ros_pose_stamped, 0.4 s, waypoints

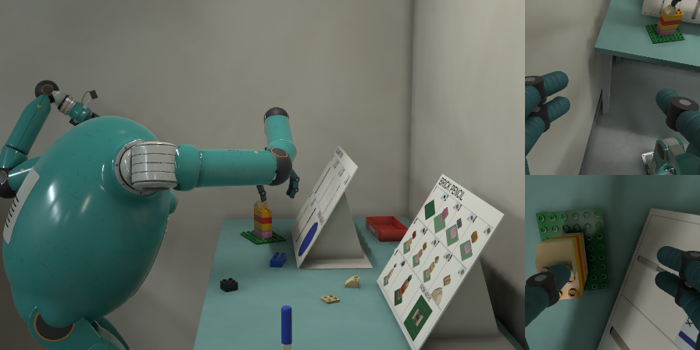R 527 139 129, 7 17 -98, 100 3 7, 70, tips 0 -44 145, 12 44 146, -12 44 147. L 87 410 304, 80 -15 -58, -18 -98 0, 72, tips 0 45 145, 12 -44 147, -12 -44 147. Base. Camera -225 -1792 548, 34 93 -17, 94 -34 -1
right_pose: {position: {x: 0.5266, y: 0.1392, z: 0.1288}, orientation: {x: -0.690, y: -0.717, z: -0.087, w: 0.036}}
right_gripper: {position: 0.0704}
right_thumb: {thumb_x: 0.0000, thumb_y: -0.0436, thumb_z: 0.1448}
right_index: {index_x: 0.0115, index_y: 0.0437, index_z: 0.1465}
right_middle: {middle_x: -0.0115, middle_y: 0.0439, middle_z: 0.1467}
left_pose: {position: {x: 0.0867, y: 0.4095, z: 0.3044}, orientation: {x: 0.884, y: -0.079, z: 0.458, w: 0.042}}
left_gripper: {position: 0.0715}
left_thumb: {thumb_x: 0.0000, thumb_y: 0.0450, thumb_z: 0.1455}
left_index: {index_x: 0.0115, index_y: -0.0436, index_z: 0.1466}
left_middle: {middle_x: -0.0115, middle_y: -0.0437, middle_z: 0.1465}
base: {forward: 0.0000, left: 0.0000, turn_left: 0.000}

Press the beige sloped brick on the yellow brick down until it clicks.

right_pose: {position: {x: 0.5281, y: 0.1409, z: 0.1114}, orientation: {x: -0.690, y: -0.718, z: -0.091, w: 0.028}}
right_gripper: {position: 0.0745}
right_thumb: {thumb_x: 0.0000, thumb_y: -0.0471, thumb_z: 0.1462}
right_index: {index_x: 0.0115, index_y: 0.0441, index_z: 0.1465}
right_middle: {middle_x: -0.0115, middle_y: 0.0443, middle_z: 0.1467}
left_pose: {position: {x: 0.0877, y: 0.4098, z: 0.3045}, orientation: {x: 0.884, y: -0.079, z: 0.458, w: 0.042}}
left_gripper: {position: 0.0720}
left_thumb: {thumb_x: 0.0000, thumb_y: 0.0450, thumb_z: 0.1454}
left_index: {index_x: 0.0115, index_y: -0.0439, index_z: 0.1466}
left_middle: {middle_x: -0.0115, middle_y: -0.0440, middle_z: 0.1465}
base: {forward: -0.0002, left: -0.0002, turn_left: 0.000}
